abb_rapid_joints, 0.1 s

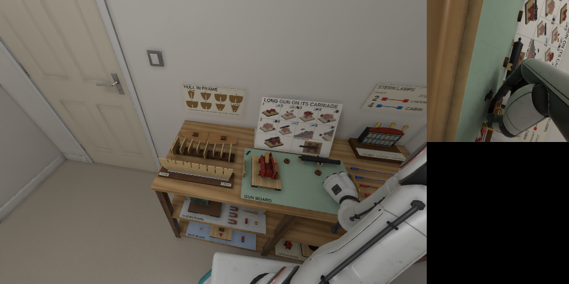R joints 47 31 131 131 61 100, 537 -398 811, 43 -77 -47, 87 50 -2, 18, tips 21 39 177, 21 93 178, 9 62 99, -14 57 88, -30 57 79. Torso joints 467. Base. Camera 22 166 1538, 71 9 -69, 13 -99 0
MoveAbsJ [47.2,31.5,131.5,131.1,61.5,100.2], vmax, fine, tool0;
g_MoveTo 17.5;
Set_thumb [21.3,38.7,176.6];
Set_index [21.3,92.8,178.3];
Set_middle [9.3,62.3,99.4];
Set_ring [-13.7,57.0,88.3];
Set_little [-29.6,56.6,79.5];
Set_torso [467.3];
Set_base [0.0,0.0,0.0];

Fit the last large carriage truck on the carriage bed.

MoveAbsJ [47.3,29.7,131.9,130.8,60.0,101.6], vmax, fine, tool0;
g_MoveTo 2.6;
Set_thumb [21.3,42.7,175.6];
Set_index [22.5,87.7,177.2];
Set_middle [9.3,62.3,95.4];
Set_ring [-13.7,58.0,84.3];
Set_little [-29.6,56.6,76.5];
Set_base [-0.1,0.0,0.0];
